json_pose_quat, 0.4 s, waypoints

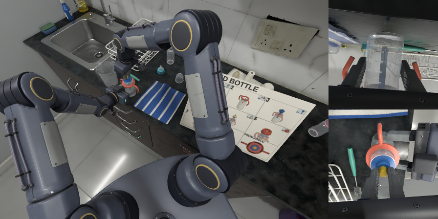R 602 -65 143, 20 14 -97, -59 81 0, 15. L 604 -65 51, 55 -75 -37, 80 60 0, 56. Base. Head -23 59. Camera 36 -26 716, 47 -20 -86, -39 -92 0
{"right": {"position": [0.602, -0.065, 0.143], "rotation": [0.117, -0.309, 0.943, 0.037], "gripper": 0.015}, "left": {"position": [0.604, -0.065, 0.051], "rotation": [0.500, 0.372, 0.740, -0.252], "gripper": 0.056}, "base": [0.000, 0.000, 0.000], "head": [-0.398, 1.029]}

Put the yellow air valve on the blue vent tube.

{"right": {"position": [0.602, -0.066, 0.138], "rotation": [0.116, -0.301, 0.946, 0.036], "gripper": 0.008}, "left": {"position": [0.604, -0.064, 0.049], "rotation": [0.498, 0.373, 0.741, -0.251], "gripper": 0.046}, "head": [-0.396, 1.028]}
